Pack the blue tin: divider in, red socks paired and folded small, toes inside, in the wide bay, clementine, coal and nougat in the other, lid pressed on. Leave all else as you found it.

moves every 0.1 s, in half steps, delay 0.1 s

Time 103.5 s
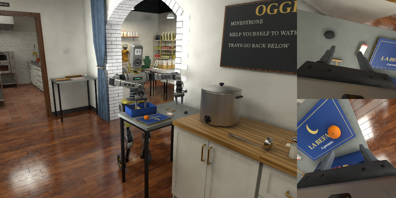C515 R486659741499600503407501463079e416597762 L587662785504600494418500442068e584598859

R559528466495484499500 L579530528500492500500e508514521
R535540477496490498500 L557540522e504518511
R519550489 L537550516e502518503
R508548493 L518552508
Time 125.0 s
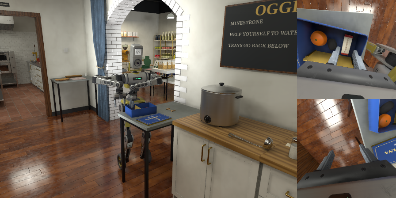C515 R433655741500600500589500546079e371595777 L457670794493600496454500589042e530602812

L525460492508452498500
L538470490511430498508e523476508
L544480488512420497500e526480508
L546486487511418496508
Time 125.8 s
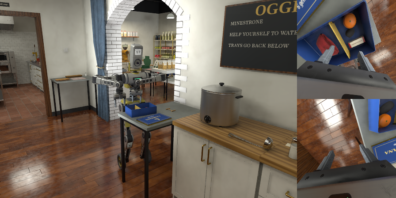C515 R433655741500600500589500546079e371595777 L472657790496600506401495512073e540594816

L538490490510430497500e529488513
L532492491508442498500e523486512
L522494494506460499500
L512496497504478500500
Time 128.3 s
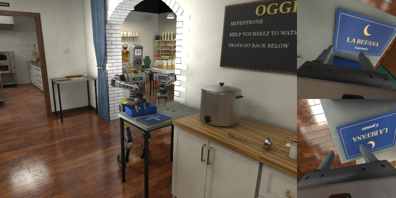C515 R488661726511599510577485562079e421600762 L536661765488599491423485438080e570599836

R523558489499498498500 L523556489
R510566494 L512564497
R503564498 L503562501e496524498
R502554499 L500552500
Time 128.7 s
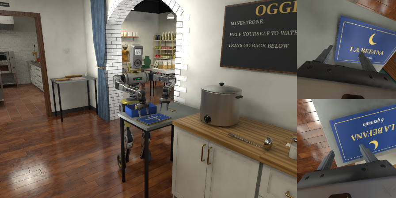C515 R492674724512599510576484563079e430607764 L541674763488599490423484438080e570605836

R500538500 L498536501
R498524501 L498522501
L500510500
hold
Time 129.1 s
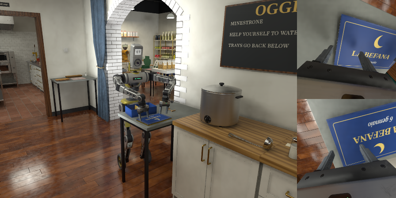C515 R492681725512599510576484563079e432611764 L541681763488599490423484438080e569609835

hold
R502510499 L500508500
R503520498 L500516500
R503524501 L497522499
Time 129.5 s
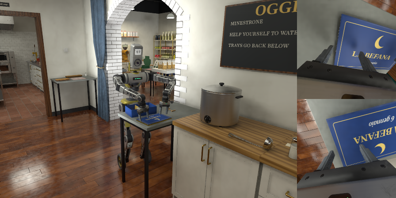C515 R493683724512599510576484562079e432612765 L541682763488599490423484438080e569609835

R501522502 L497520499503500501500
R501518502 L497516499
R505514504 L495512496
R508508507 L492508493
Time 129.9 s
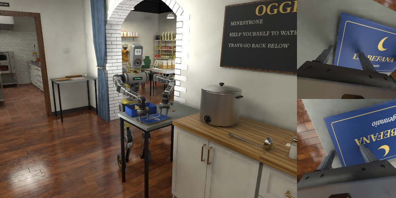C515 R493687725512599510576484562079e434615765 L540686763488599491423485437080e568612834

R509504508 L489504493
R509502508 L489500493
R509502508 L492500493
R509502508 L489500493
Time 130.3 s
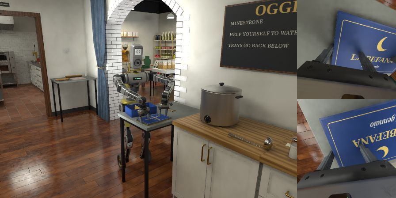C515 R494688726512599509577485562080e435615766 L539687762488599491424485437081e566613833

R510502510 L489500493498500501500
hold
L490498494
hold
hold
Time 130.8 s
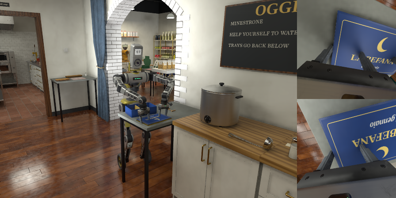C515 R495688726512599509577485562081e435615766 L539687762490599492424487437082e566613832

R512462509 L491456496
R512422509 L492416498e516454512
R509402508 L492394498e515444510
R505408509 L489398502
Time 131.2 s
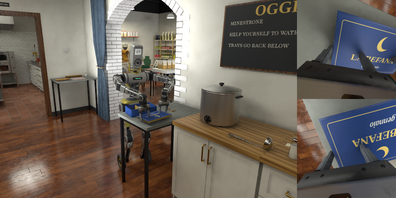C515 R495677726512599509577485562081e433610765 L539676762490599492424487437082e567608833

R498422517 L479414512498502504500
R490434531 L470432529498506504500
R478454550502504499500e442460492 L456458551498508504500e521470527
R469470566502508499500 L445480569499510503500
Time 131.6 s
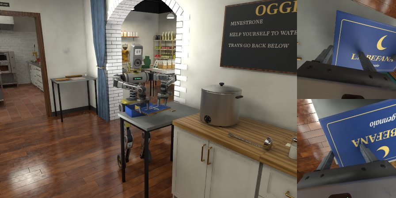C515 R492662730512599509577486562081e426601763 L535660767489599491422486439082e571599836

R462486578502508496500 L440492579498512501500
R459494581502508496500 L437494583497514502500
R457496585503508498500 L436496581498514504500
R455496586503508498500 L438496580499512503500
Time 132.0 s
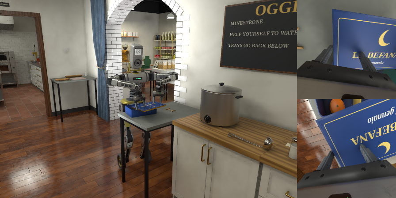C515 R482659745512599508581486557081e409596762 L524659785489599492418486445082e576596843

R457496585503508498500 L435496584499512503500e507490512
R457496585503508498500 L435498584498512504500e506486510
R457496585505508497500 L443500573498512504500
R456496583504510495500 L453504555498510504500
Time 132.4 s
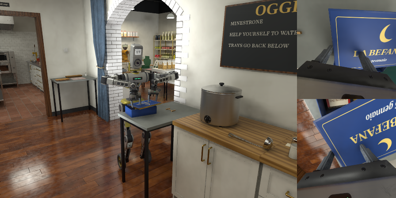C515 R471659762512599507584486552081e395594765 L512659803489599493414487451082e577594846

R456498583502510496500 L469512530
R458500582503508498500 L483516510499504505500
R467504570505506497500 L490512499
R477506555504506495500e470502515 L493506495
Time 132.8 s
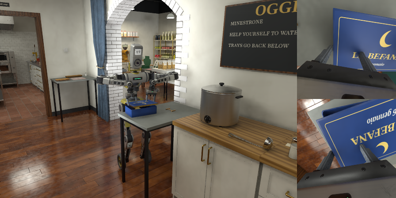C515 R460659778512599506587486547081e383595769 L507662809488599494412487454082e577595845

R489510532502504496500e486500508
R499512514
R506512506
R507508505
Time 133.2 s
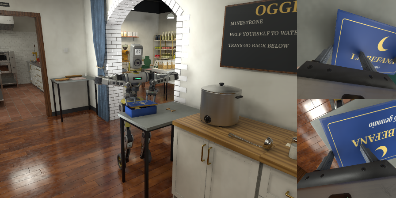C515 R457662783513599506588486545081e379595771 L507663809488599494412486454082e577595845

hold
hold
hold
R507498505496500498500 L495502496492500502500
R506498506492500498500 L496506498488500503500
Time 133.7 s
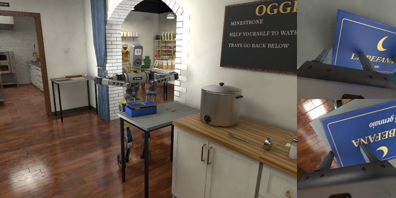C515 R457662783513599506588486545081e380596771 L507663809488599494412486455082e577595845

R507500508492498498500 L496508500489500504500
R507502505 L496508500491500505500
R507504505498500497500 L495508496
R505506504 L494506494
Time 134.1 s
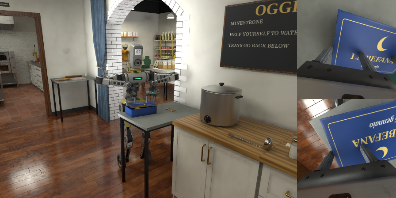C515 R457663784512599501588489546081e381595770 L508665809487598488412483455082e578597847

R505504504 L494504497
R505502501 L494502497
R502502499 L490500494
R496500498 L483498491
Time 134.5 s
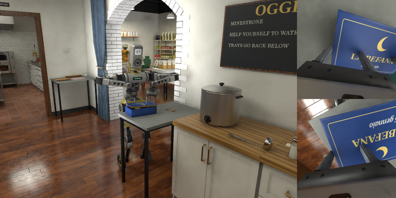C515 R457664784512599500588489546081e381596770 L508666809487598488412483455082e578598847

R494500497 L483498491
R496498498 L484498493
R500498500 L487496494
R502500499 L489496493
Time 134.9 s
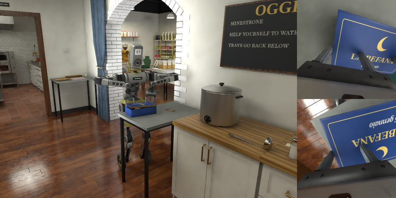C515 R455664783513599500588489546081e378596772 L506666808487598488412483455082e577598845

R503500498 L494498490
R506502494502500496500 L497498488498502501500
R509502492 L499498487
R509504492502498496500 L501498486498500501500
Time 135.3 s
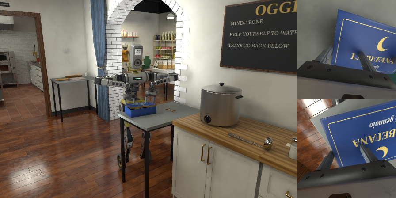C515 R455664781513599500588488545081e378596772 L506666807488599488412484456082e576598844

R509504495504498495500 L500498488499500503500
R508506498505500497500 L497500490502500503500
R507506500506500499500 L496502493504500502500
R505506501506500499500 L495502496504500502500
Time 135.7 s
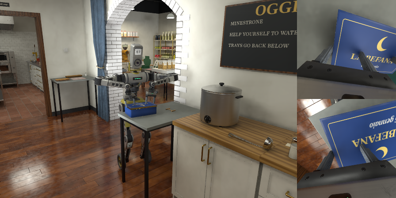C515 R456666780513599503588487545081e378597772 L506666805488599490412485455082e576598843

R505506501505500497500 L495502496502500503500
R505504501505498497500 L495502496502500503500
R505502501
L495500496
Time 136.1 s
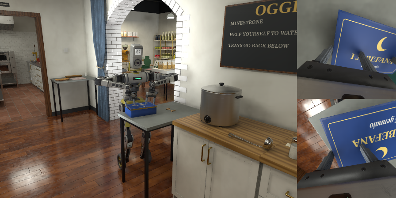C515 R456667780513599507588486545081e378598772 L507667805488599493412486454082e576599843

R507500500501500497500
hold
hold
R505498501
hold
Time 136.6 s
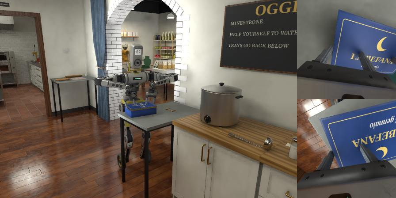C515 R456667780513599507588486545081e379598771 L507667805488599493412486454082e575599843

R505502501 L494502497
R505508501 L494508497
R506510503 L494510497
R506510503 L494510497
R506510503 L494510497
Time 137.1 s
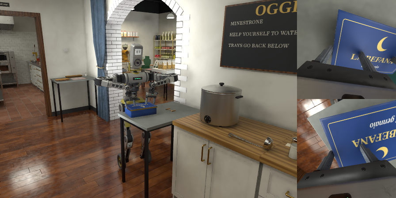C515 R456669780513599506588486545081e379599771 L507669805488599493412486455082e575599842

R508510502 L493510495
hold
R508510502 L493508495
hold
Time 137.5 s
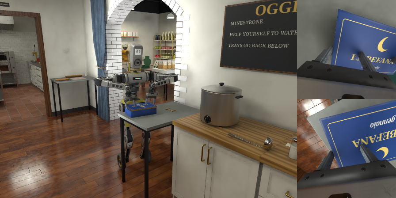C515 R456669780513599506588486545081e379599771 L507669805488599493412486455082e575600842

hold
R508506502 L493504495
R508500502 L493498495
R506496503 L493494495
R506492503 L493490495
hold
